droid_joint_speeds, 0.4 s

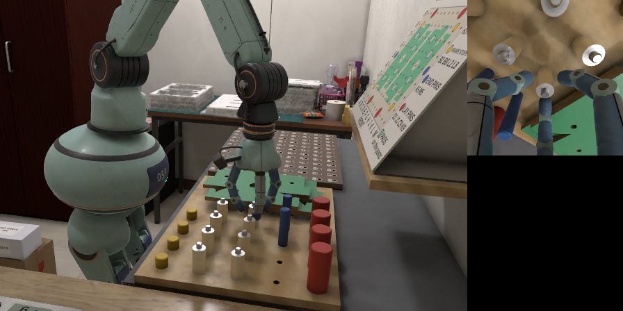R joints 35 35 104 4 38 -145, 406 -287 940, 0 0 -100, -30 95 0, 36, tips 0 -26 146, 22 13 147, -22 13 147. Torso joints 320. Base. Camera 500 -1054 1311, -17 93 -32, 98 19 3

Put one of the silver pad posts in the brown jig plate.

[0.00, 0.00, 0.00, 0.00, 0.00, 0.00, 0.79, 0.000, 0.013, 0.000, -0.009, -0.007, 0.001, 0.012, -0.007, 0.001, 0.000, 0.000, 0.000, 0.000]
